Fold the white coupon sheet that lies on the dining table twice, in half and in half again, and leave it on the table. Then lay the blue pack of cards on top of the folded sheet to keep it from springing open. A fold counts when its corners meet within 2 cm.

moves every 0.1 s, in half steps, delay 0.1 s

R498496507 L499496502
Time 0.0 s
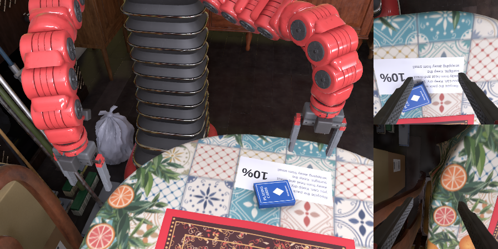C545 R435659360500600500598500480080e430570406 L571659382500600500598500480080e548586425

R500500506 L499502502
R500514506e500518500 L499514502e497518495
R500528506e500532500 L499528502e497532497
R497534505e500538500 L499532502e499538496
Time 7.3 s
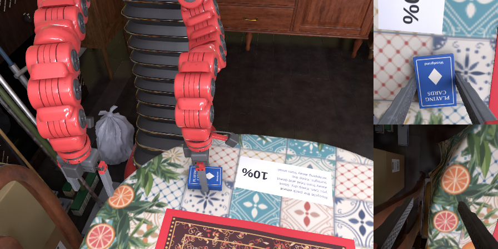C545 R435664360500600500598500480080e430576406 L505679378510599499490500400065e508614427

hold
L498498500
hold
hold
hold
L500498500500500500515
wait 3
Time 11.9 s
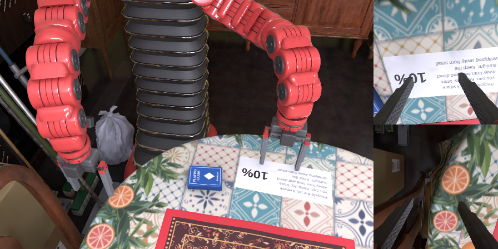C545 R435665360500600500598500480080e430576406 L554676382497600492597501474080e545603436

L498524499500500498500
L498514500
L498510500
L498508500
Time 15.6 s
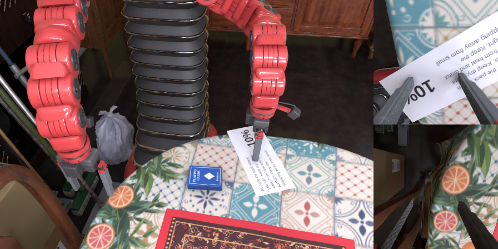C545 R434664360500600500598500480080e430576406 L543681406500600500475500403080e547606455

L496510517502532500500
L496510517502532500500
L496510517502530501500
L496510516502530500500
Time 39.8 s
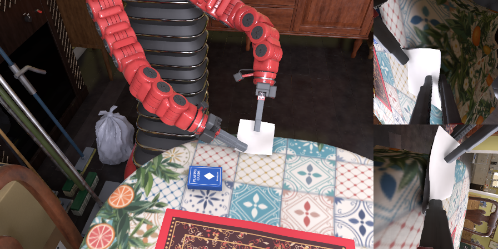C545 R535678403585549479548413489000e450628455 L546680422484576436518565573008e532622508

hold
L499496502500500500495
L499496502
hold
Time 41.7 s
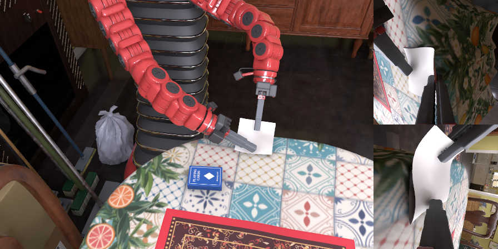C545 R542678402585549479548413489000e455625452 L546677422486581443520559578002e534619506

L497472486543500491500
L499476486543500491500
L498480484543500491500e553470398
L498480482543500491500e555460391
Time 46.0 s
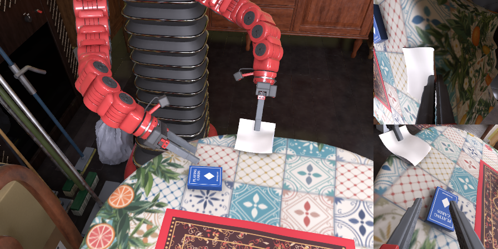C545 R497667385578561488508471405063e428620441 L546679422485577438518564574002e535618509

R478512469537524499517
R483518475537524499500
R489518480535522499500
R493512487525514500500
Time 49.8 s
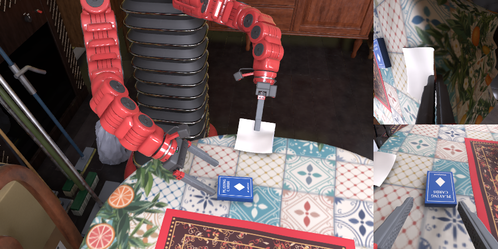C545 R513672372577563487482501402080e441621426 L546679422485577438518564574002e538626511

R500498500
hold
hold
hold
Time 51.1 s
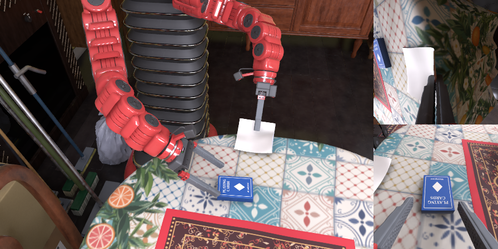C545 R515674371576563486481500402080e444620425 L546679422485577438518564574002e538626511

R530526495
R516516498
hold
hold
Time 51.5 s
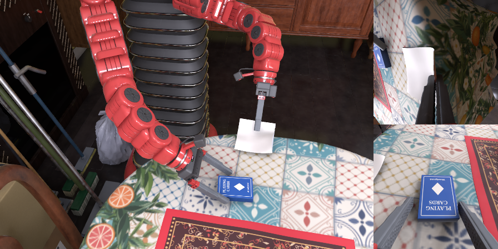C545 R521678370577562486481500402080e448615420 L546679422485577438518564574002e538626511

R498496500498500500475
hold
hold
hold
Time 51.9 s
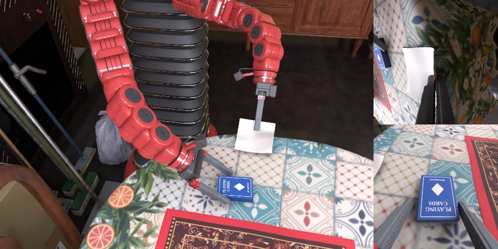C545 R520679369577563485481500402067e448615420 L546679422485577438518564574002e538626511

hold
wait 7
R499496504
hold
hold
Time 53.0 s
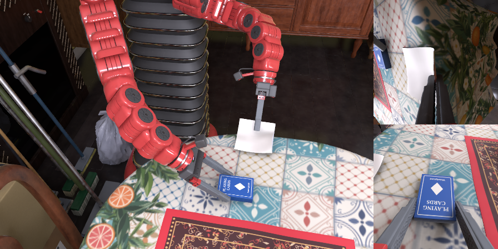C545 R520679369576563485481500402065e448615421 L546679422485577438518564574002e538626511

hold
R505486513
R511474526500502500500
R515466535
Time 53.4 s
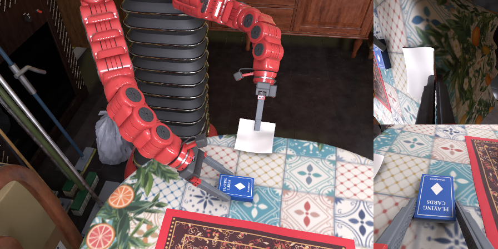C545 R521678370576563485481500402065e448619424 L546679422484577438518564574002e538626511

R518464539
R525470551499502496500
R538480575501504498500 L500498500
R548486591500506498500e513544577
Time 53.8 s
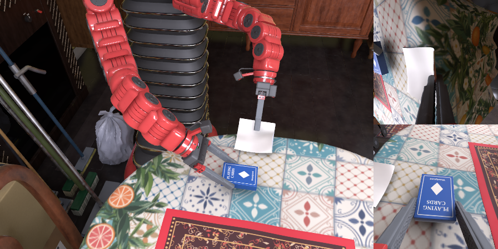C545 R525672378576563484479499402065e449626435 L546679422484577438518564574002e538626511

R552492598501506498500
R543496590
R531504573
R514508548
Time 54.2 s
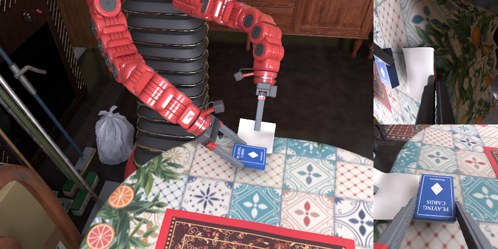C545 R533671394575563481476500403065e451632447 L546679422484577438518564574002e538626511

R508502525 L499498502
R502496508
hold
hold
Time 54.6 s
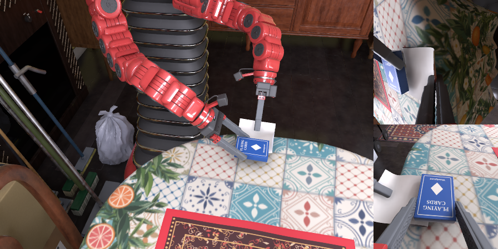C545 R535673399576563482476500403065e452634450 L546679422485577438518564574002e538626511

R500514492
R500530484
R499530486
R497518495
R499506502
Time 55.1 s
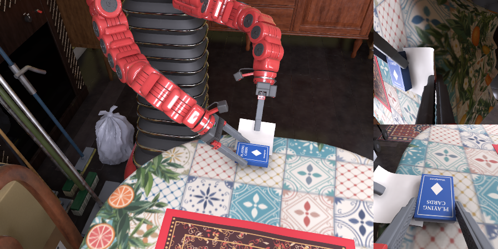C545 R535678396576563482476501403065e452634448 L546679422484577438518564574002e538626511

R499500502498500500500
hold
hold
hold
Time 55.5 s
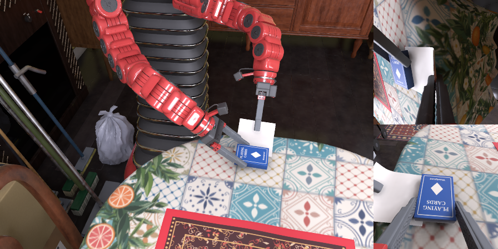C545 R535678396575563481476500403065e452634448 L546679422484577438518564574002e538626511

R499498502 L495486495516502496500e518492473
L493476489529502493500e535488442
L494470485539500490500
R500498502 L496472483541500492500e561468408
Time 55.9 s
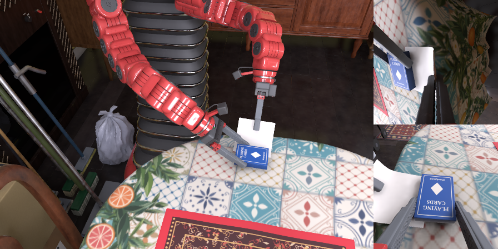C545 R535678396575563481476500403065e452634448 L545677420487585449521553582002e542624503

L498476484543500491500e567460397
L498478484543500491500e564454387
L496478484543500489500e555448381
L496478484541500490500e542448382
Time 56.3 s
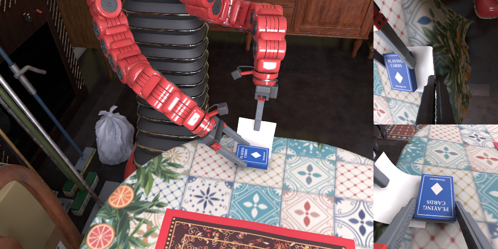C545 R535679396575563481476500403065e453635448 L545673417493596472524528593002e553616485

L496484491529498493500e524462414
hold
hold
hold
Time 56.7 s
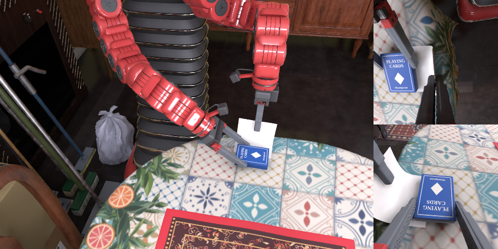C545 R535679396576563481476500403065e453634448 L545671416496599485524516596002e556612474

hold
R495498497
R494500493
R494502493
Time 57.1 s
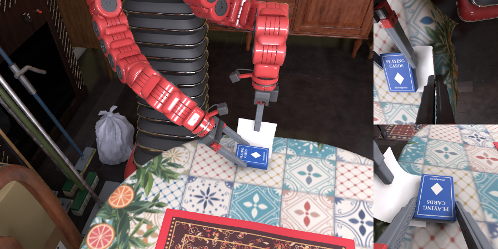C545 R535679396576563481476500403065e452634448 L545671416496599485524516596002e555612474

L500498498502500500500
R496504501 L498500490516500496500
L495502479529500493500
L490512468533500492500
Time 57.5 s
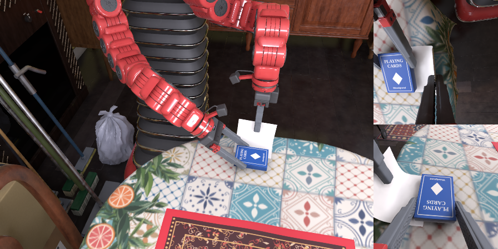C545 R535679395576562481476500403065e452634447 L544672415497600493524508597002e555611467

L488518462527500491500
L491516473517500494500
hold
L500504502
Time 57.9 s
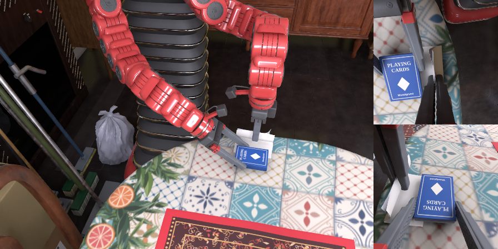C545 R535679395576562481476500403065e452634447 L543674409502600505525494597002e552610453

hold
hold
L500504500
L501506496
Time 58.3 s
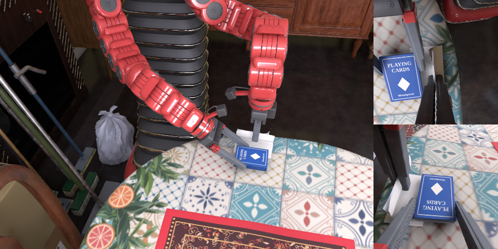C545 R535679395576562481476500403065e452634447 L543675409502600505525495597002e552610453

L500510492
L500514492
L500516494
L501514496498498499500
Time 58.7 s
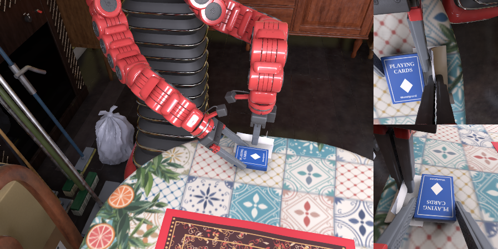C545 R535679395576562481476500403065e452634447 L542677407501600506525494597002e550612451

L502508500
L502504501498500499500
hold
hold
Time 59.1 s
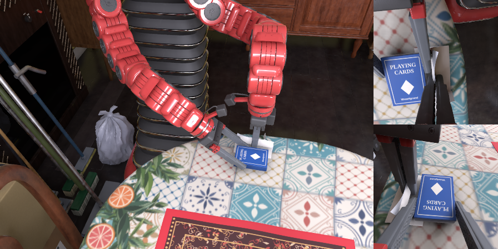C545 R534679395576562481476500403065e452634447 L542678406501600505525495597002e550612451

hold
hold
hold
hold
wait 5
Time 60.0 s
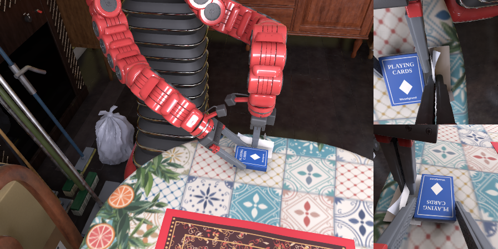C545 R534679395576563481476500403065e452634447 L542678407501600505525495597002e550612451

hold
hold
hold
hold
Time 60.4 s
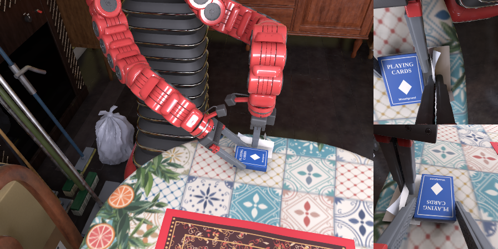C545 R534679394576563481476500403065e452634447 L543678407502600505525495597002e550612451

hold
hold
hold
hold
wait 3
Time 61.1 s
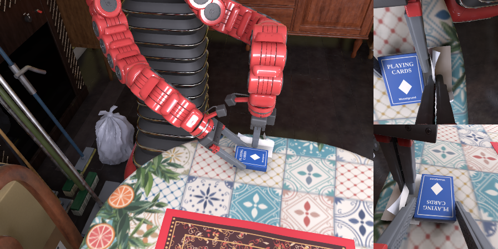C545 R534679394576562481476500403065e452634447 L543678406502600505525495597002e550612451

hold
hold
hold
hold
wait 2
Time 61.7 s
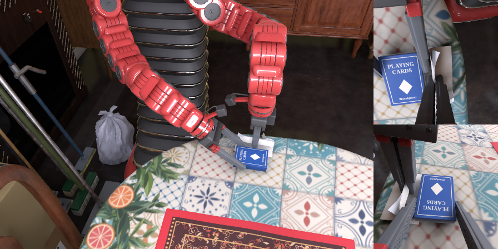C545 R534679394576563481476500403065e452634447 L543678406502600505525495597002e550612451

hold
hold
hold
hold
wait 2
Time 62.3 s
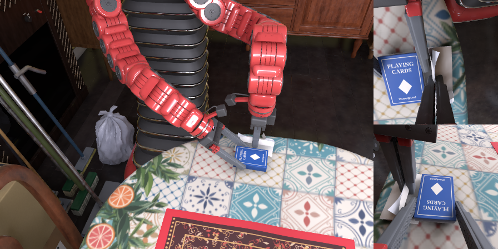C545 R534679395576562481476500403065e452634447 L543678407502600505525495597002e550612451

hold
hold
hold
hold
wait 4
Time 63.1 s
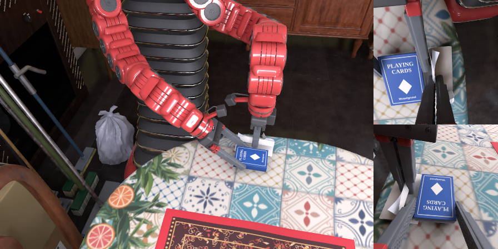C545 R534679394576563481476500403065e452634447 L543678407502600505525495597002e550612451

L498504500498498500500
L500508500496498501500
L500508500494500501500
L500506498494500501511
hold
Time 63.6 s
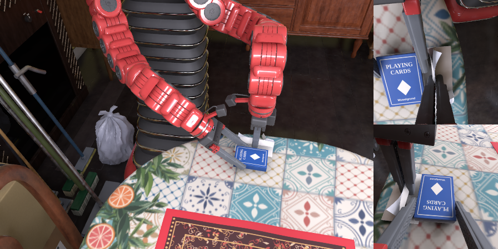C545 R534679395576562481476500403065e452634447 L543679407501600504525496597002e550613453

L499502496496498501500
R499502504
L500502502498500499504
L501502504496500499500
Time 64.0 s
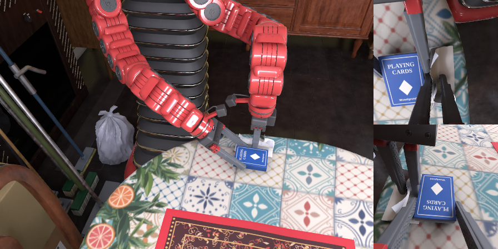C545 R534679395576562481476500403065e452634448 L543679406500600502525497597016e551613453

L500502506496500501504
L501502510496498501500
L500504508
L500504508
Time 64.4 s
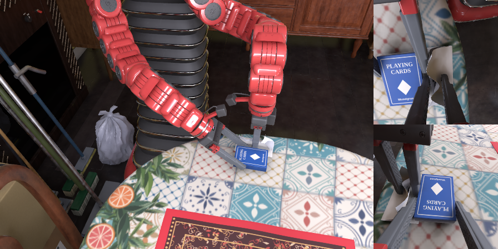C545 R534679395576562481476500403065e452634448 L543680407500600500524500597019e551613455

hold
hold
hold
hold
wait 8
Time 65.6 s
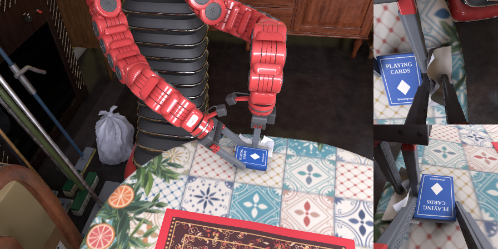C545 R534679395576562481476500403065e452634448 L543680407500600500524500597019e551613455

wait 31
R498496500
R489488499
R457474494
R426460494 L501502504500500500512
R414448503 L500502500498500500500
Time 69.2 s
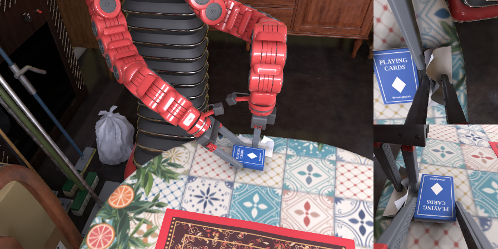C545 R528675394575563481476499403065e447634448 L543680407500600500524500597019e551613455

R427446514 L499502494496500501523
R455464518 L498502490494500501500
L497500488494500501516
L497500486
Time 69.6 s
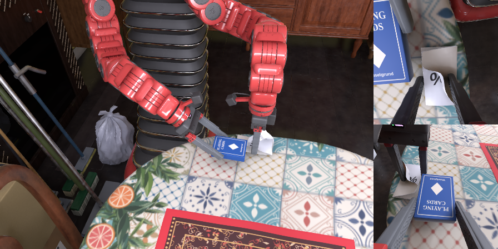C545 R518668397575563481476500403065e439635450 L542679405499600497524503597055e551614455

L497502486
hold
hold
hold
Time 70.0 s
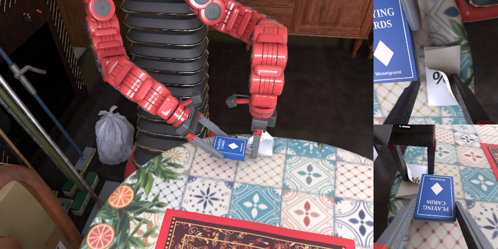C545 R518668396575563481476500403065e439635450 L542680404499600498524502597056e551614453

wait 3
R498496500
hold
hold
R498498500
hold
hold
R503498536500502500500
R505498571500504500500e489522554
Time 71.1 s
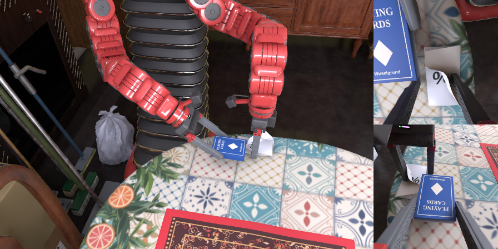C545 R518668397575563481476500403065e439635451 L542680403499600498524502597056e551614453

R509508593500506500500e488530575
R509518586e489530571 L498500500
R507536562501502498500e495528553
R506542533e496524534
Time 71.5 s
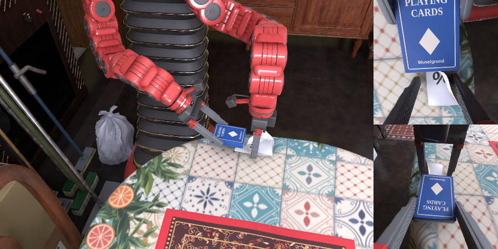C545 R520671412575563478473499404065e438640463 L542680404499600497524503597055e551614453

R501540514e497516513
R500526506
R497516505
R497514505
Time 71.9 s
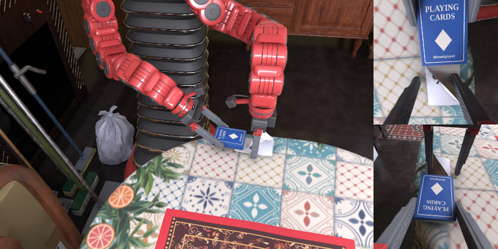C545 R521677413575562478473500404065e437643466 L542680403499600498524503597055e551614453

hold
hold
hold
hold
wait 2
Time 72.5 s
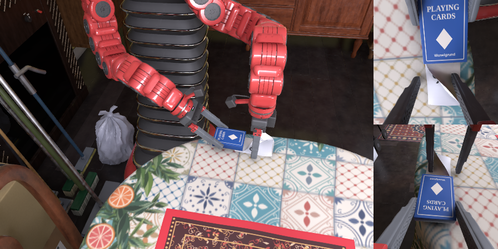C545 R521678414576562478473500404065e437643466 L542680403500600497524503597055e551614453

L503498497
L509496494
L515496488
L518496483
L522498482
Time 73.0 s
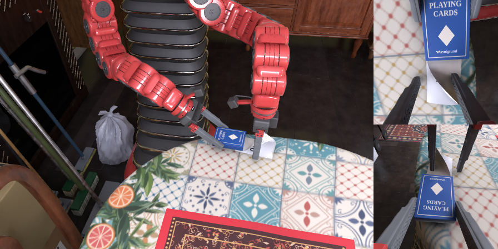C545 R521678414576561478473500404065e437643466 L544679402499600497524503597055e551614452

L522498482
L518498489
hold
R498502500
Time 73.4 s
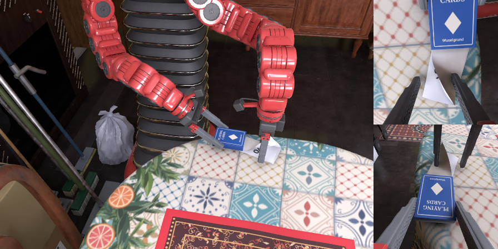C545 R521678414576562478473500404065e437643466 L547679399499600497524503597055e551613450

hold
L500500502
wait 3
L500502502496500499500
L500504502490500501500
L501502504478500503500e510518555
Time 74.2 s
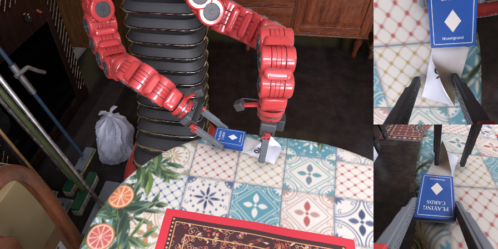C545 R520678414576562478473500404065e437643466 L547679399499600496524504597055e551613451

L501496504465500509500
L501492506457500511500e511532602
R500500500 L501492506455502511500e500538607
R502496500500504502500 L500492508455500511500e488546606
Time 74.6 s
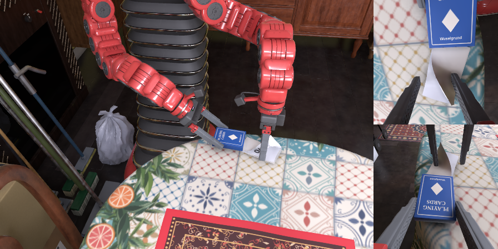C545 R520678414576562478473500404065e437643466 L547678399495597476523524594055e554618467

R503490497500510502500 L502492508455500511500e481542606
R510490489500520502500 L502492508453500512500
R518490481500530502500 L500492508453500512500
R529486474500536502500 L501492510453500512500
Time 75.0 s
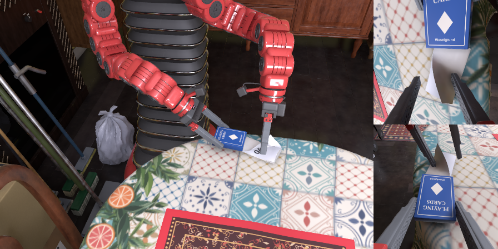C545 R521677413573563473465500406065e440643468 L547675400488587451521550584054e551624485

R534484471500534500500e567492530 L502494510457500511500
R536482472498522500500e569488522 L502498508471500507500
R537484476e566484508
R538490478e555484496
